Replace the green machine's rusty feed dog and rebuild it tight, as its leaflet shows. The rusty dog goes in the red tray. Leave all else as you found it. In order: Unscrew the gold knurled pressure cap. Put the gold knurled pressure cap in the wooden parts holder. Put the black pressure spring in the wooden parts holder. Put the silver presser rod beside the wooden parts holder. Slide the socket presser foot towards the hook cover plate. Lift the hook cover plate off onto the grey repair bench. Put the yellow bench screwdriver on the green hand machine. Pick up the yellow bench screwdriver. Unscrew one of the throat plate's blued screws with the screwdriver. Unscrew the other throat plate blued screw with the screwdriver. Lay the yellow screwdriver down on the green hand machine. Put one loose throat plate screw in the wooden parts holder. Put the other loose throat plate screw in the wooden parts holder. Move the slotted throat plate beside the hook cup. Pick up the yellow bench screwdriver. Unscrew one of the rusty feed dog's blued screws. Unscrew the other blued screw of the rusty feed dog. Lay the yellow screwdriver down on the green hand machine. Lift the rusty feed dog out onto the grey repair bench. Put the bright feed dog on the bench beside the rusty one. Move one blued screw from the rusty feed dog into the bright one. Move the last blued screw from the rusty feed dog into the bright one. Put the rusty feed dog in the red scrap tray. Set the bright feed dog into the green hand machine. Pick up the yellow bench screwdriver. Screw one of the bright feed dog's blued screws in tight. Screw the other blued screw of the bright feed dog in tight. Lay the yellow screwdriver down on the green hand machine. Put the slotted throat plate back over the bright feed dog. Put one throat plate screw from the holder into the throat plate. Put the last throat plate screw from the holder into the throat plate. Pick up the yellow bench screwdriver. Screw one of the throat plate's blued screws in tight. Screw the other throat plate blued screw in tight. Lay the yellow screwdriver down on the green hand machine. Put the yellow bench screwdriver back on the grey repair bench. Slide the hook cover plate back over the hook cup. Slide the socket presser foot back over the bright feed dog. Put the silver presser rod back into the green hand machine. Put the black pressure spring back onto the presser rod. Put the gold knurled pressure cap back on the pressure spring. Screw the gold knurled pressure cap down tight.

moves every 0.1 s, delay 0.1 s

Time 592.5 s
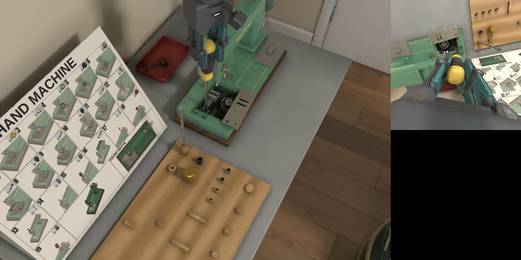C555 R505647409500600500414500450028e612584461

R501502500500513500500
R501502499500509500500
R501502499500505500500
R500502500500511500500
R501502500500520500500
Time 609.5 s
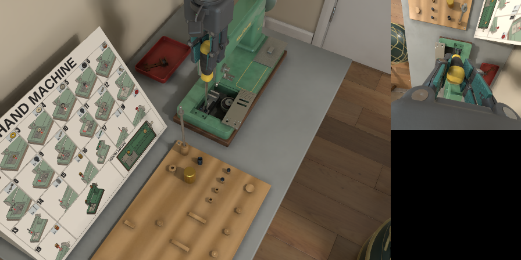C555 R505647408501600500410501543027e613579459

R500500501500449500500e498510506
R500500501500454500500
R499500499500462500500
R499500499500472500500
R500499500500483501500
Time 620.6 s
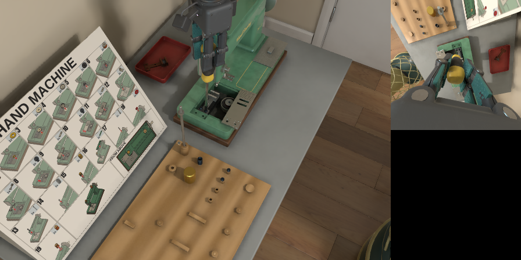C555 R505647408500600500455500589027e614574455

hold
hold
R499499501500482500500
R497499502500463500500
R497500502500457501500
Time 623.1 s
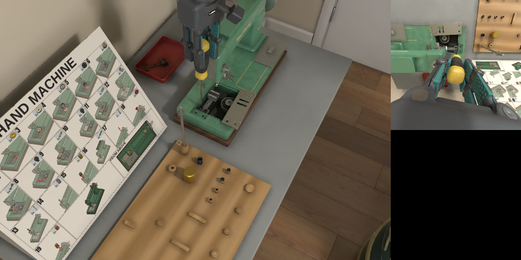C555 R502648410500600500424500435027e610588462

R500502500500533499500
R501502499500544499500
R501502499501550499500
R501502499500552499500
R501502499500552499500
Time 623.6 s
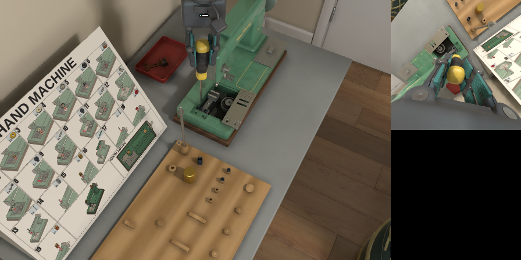C555 R502648410499600500401499513027e612583459

R500502498500552499500
R500502498500552498500
R500503499500552498500e500488488
R500503499500552499500
R500503499500552499500
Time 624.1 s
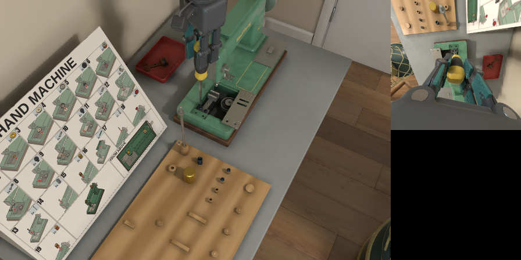C555 R502648410499600500457499590027e613576454

R499503500500552499500
R499503501500553499500
R500503501500553499500e502486486
R501503501500554499500
R501503500501554499500
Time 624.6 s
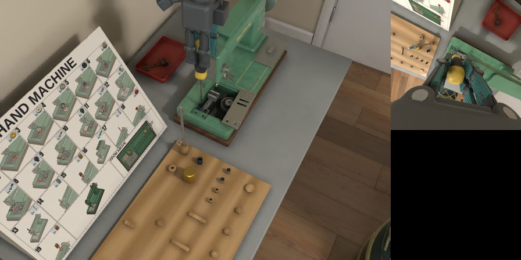C555 R502648410499600499554501584027e614568448

R501503500501555498500
R501502501501545498500
R501499501501519499500
R501497500501492499500
R500496497501467499500e498506504
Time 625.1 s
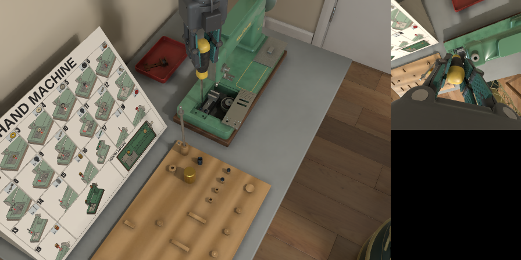C555 R502647411500600500589500546027e615565444

R500496495500451500500e497510509
R500498497500446500500e498512513
R500499500500447501500
R500500501499448501500
R501500500499448500500
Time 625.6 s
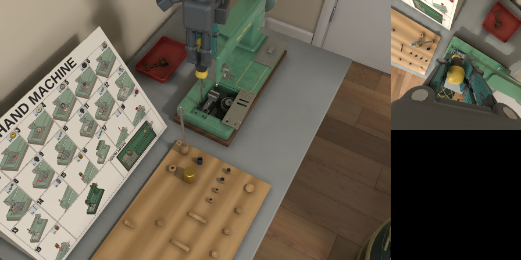C555 R502647409500600500511500599027e613571451

R500500501500448500500
R500499500500448500500
R500499500500448500500e499511508
R500500501500449501500
R500500500500449501500
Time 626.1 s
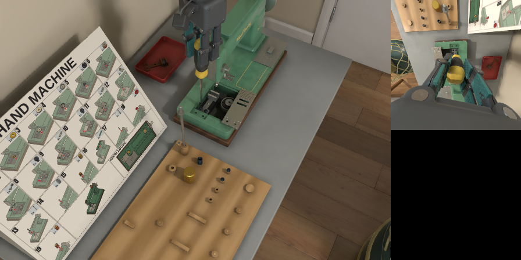C555 R502647410500600500422500563027e612578457

R500500500500448500500
R500499501500448500500
R499500501500450500500
R499500500500456500500
R500500499500464500500
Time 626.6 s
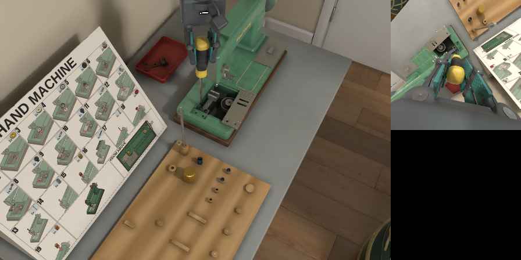C555 R502647410500600500404500473027e611585460

R500500499500475500500
R500499500500486501500
R500500500500494500500
R501500499500498500500
hold
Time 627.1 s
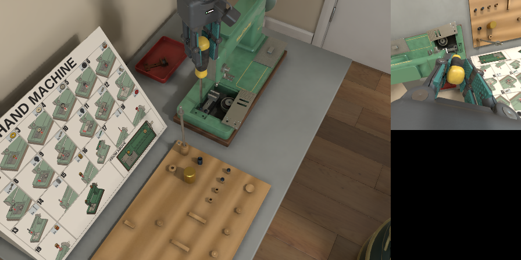C555 R502647410500600500414500449027e610587461

hold
R500500500500501500500
R501502500500502500500
R501503500
R500502500500502500500
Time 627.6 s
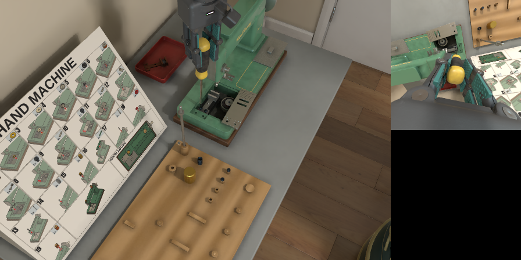C555 R502648410500600500413500451027e611587461

R500502500500510500500
R501502499500520500500e502490496
R501502499500533500500e503484492
R501502499500545499500
R500502498500550499500
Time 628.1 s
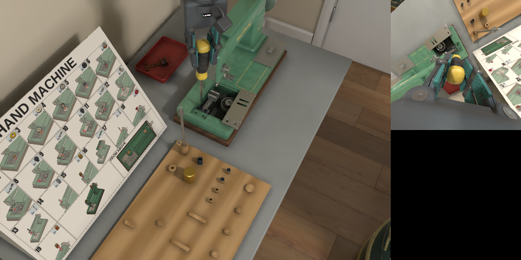C555 R502648410499600499400499498027e612582459

R500502498500552498500
R500502498500552499500e501486489
R500502498500552499500
R500502499500553499500
R499502499500553498500
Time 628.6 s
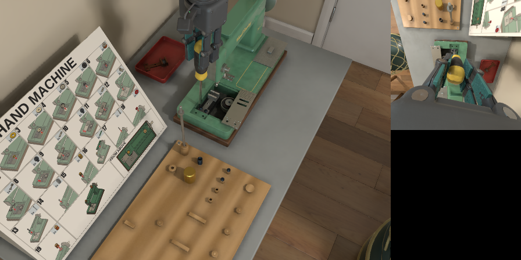C555 R502648410499600500445499584027e613575454

R499503500499552498500
R500503500500552499500
R500503500500552499500e502486485
R500503501500553499500
R500503501501555499500
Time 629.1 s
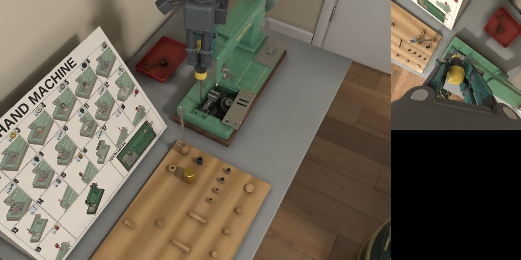C555 R502648410499600499543501590027e614568447

R501503501501555499500
R502503501501554499500
R501501501501535498500
R501498500501508498500
R500496498501481499500e498502500
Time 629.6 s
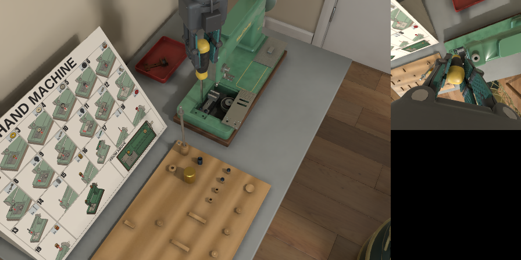C555 R502648410500600500592500539027e615563442

R499495496500459500500e498507507
R500496496500448501500e498510513
R500499499500446501500
R501500500500446500500
R501500500500447500500
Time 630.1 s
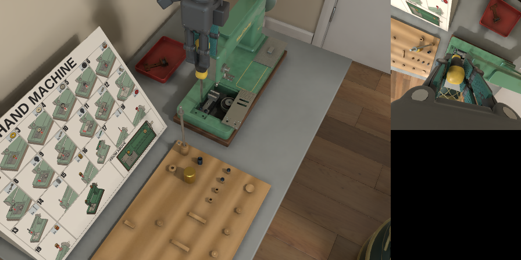C555 R502647409500600501522499598027e614569448

R501500500500447500500
R500499501499448500500
R500500501499448500500e498512511
R500500501500448501500
R500500500500448501500
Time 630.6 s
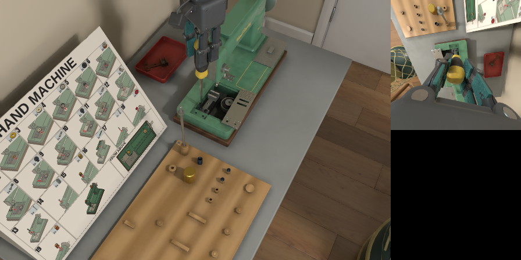C555 R502647410500600500429500570027e613576455

R500499500500449500500
R500500501500449500500
R500500500500449500500
R499499500500452500500
R499500501500459500500
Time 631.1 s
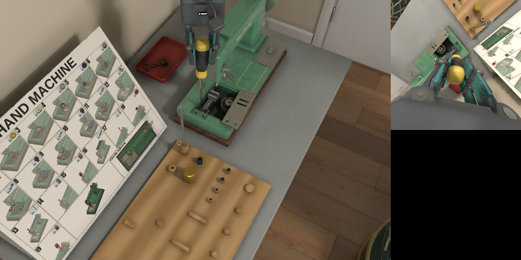C555 R502647410500600500401500489027e611582459

R500500500500469501500
R501500499500481501500
R500499499500490500500e501499499
hold
hold
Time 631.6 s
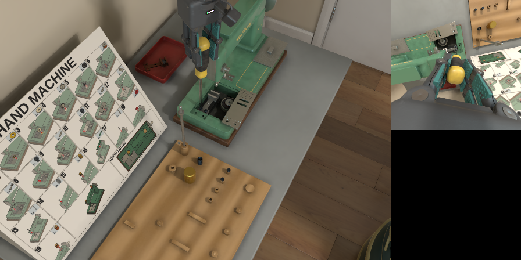C555 R501647410500600500414500449027e611585460

R501500500500500500500
hold
R501500500500501500500
R501501499500504500500
R502502499500506500500
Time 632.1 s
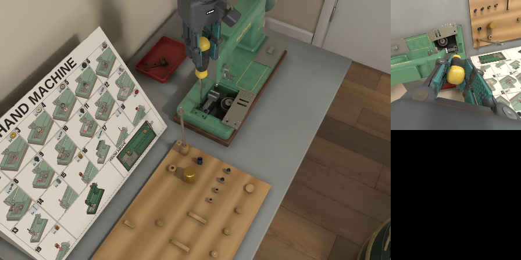C555 R502647410500600500413500451027e611585460

R501503500
R500503500500505500500
R500502500500513500500
R501502499500524500500
R501502498500538500500
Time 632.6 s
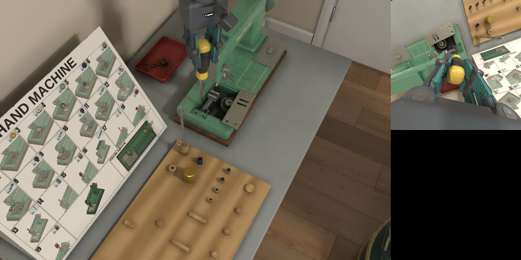C555 R502648410499600500404499473027e611584460

R500502498500548499500
R499502498500551499500
R500502498500552499500
R500502499500552499500e501486489
R499502499500552499500
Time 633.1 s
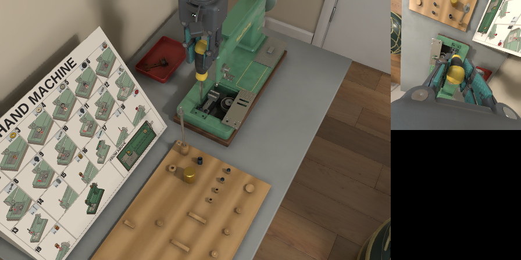C555 R502648410499600500423500564027e612577456

R499502499500552499500
R499502500500552499500
R499503501500553499500
R499503501500553499500
R500503501501554499500e502485483
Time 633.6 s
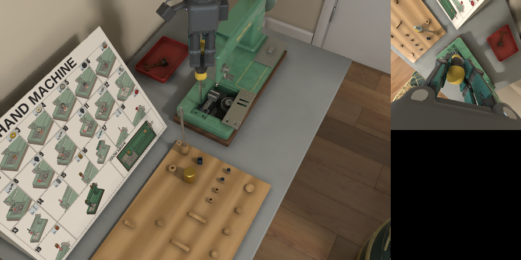C555 R501648410500600499513501599027e613571450

R501503501501555499500
R501503501501554499500
R502503502501554498500
R502502502501546498500
R502499501
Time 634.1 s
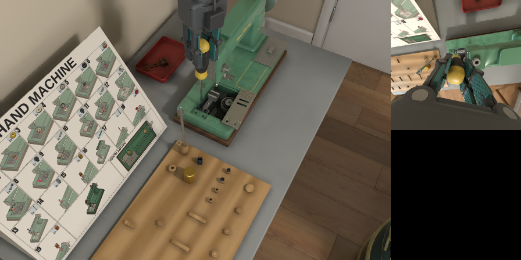C555 R502648411499600499590502543027e615563443

R501497499501495498500
R499496497501469499500e497505503
R499496495500452501500e497508509
R500497497500446501500
R501499500500446500500
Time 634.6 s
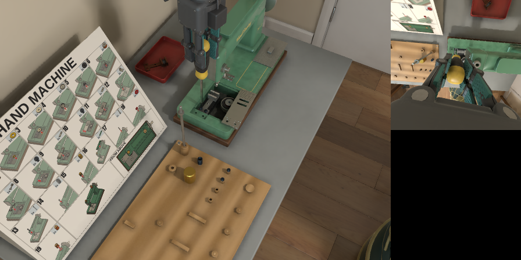C555 R502647409500600501551499586027e614567446

R500500500499446500500
R500500500499447500500
R501500500500448501500
R501500500500448501500e499510511
R500499500500448500500
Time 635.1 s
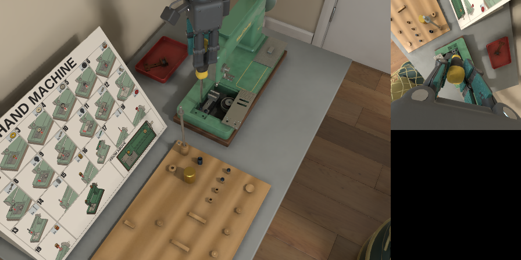C555 R502647410500600500453500588027e613574454

R500499500500449500500
R500501501500449500500
R500500501500448500500
R500500501500448500500
R500499501500450501500
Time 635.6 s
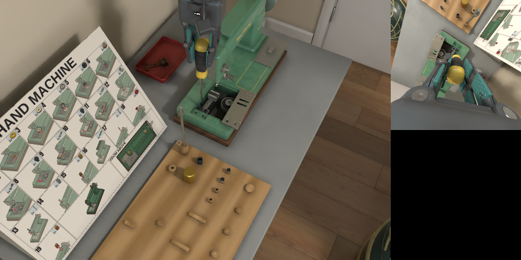C555 R502647410500600500400500508027e611582458

R500500501500456501500e499508505
R500499500500464500500
R500499499500475500500
R500500499500486500500
R500500500500493500500
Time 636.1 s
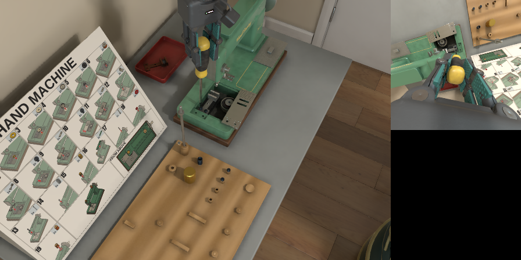C555 R502647410500600500413500450027e611585460

hold
hold
R501500499
hold
R500500500500504500500
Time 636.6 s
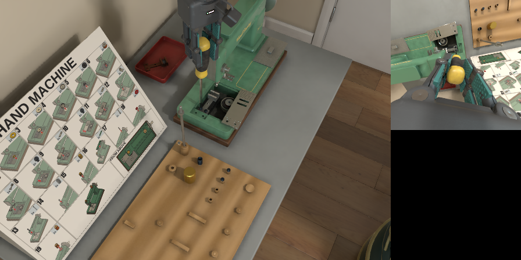C555 R502647410500600500414500449027e611586461

R501501499500512500500
R502502498500515500500
R501502499500509500500
R500502500500506500500
R500503499500513500500
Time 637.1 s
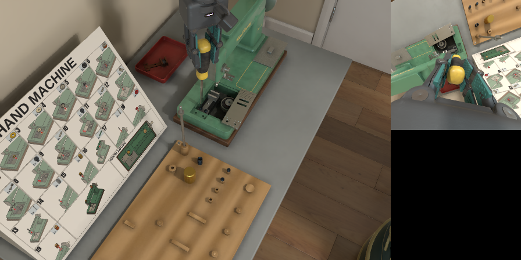C555 R502648410500600500406500466027e611585460

R501502499500524500500
R501502498500538499500
R500502499500549499500
R499502499500552499500e501487490
R499502499500553499500
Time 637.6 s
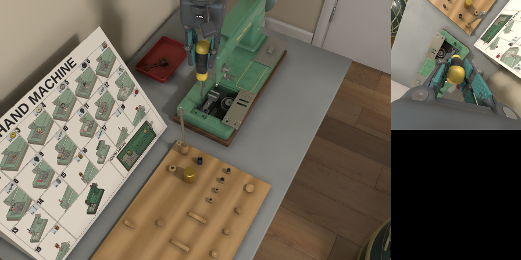C555 R502648410499600500408499539027e612580457

R499502499500553499500
R499502500500552499500
R499502500500552499500
R499502501500553499500e502486487
R500503501500552499500
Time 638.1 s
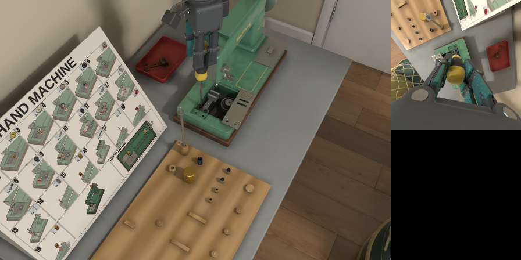C555 R502648410500600500475500597027e612575453

R500503501501552499500
R500503501501553499500
R501503502501553499500
R502503502501553498500e502485482
R503503502501553498500
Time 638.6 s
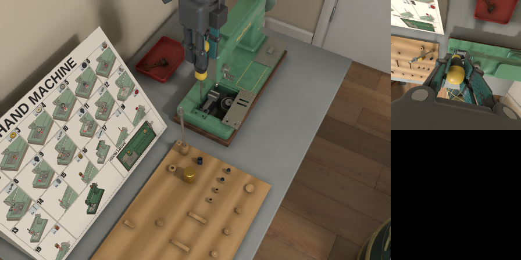C555 R502648410499600499576502565027e614565445

R502501501502535498500
R501498500502508498500
R500496499501480498500
R499495496500458500500
R499497496500449501500
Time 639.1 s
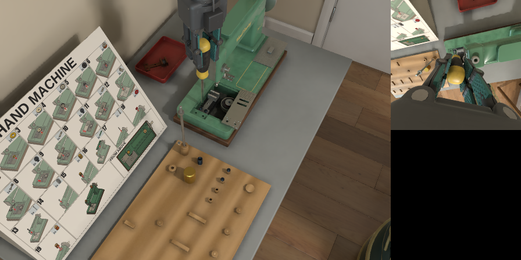C555 R502647410500600500575500566027e614565444

R500499498500446500500e498512513
R500499500500446500500
R500500500499446500500
R501500500499447500500
R501500501500448501500
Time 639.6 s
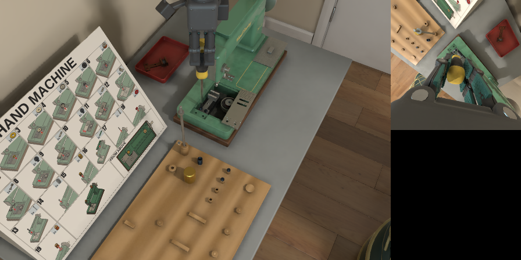C555 R502647410500600500480500598027e613573452

R501499500500449501500
R500499500500448500500e498511507
R500500500500449500500
R500500500500449500500
R500500500500448500500
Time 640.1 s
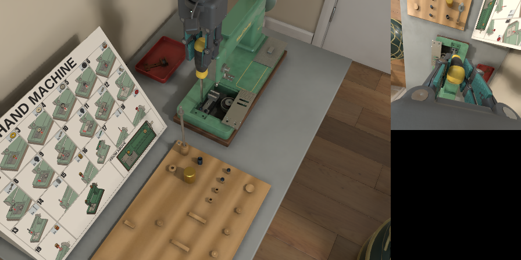C555 R502647410500600500407500537027e612580457

R500500500500448500500
R500500500500451501500
R500499501500460501500
R500499500500470500500
R500500499500481500500
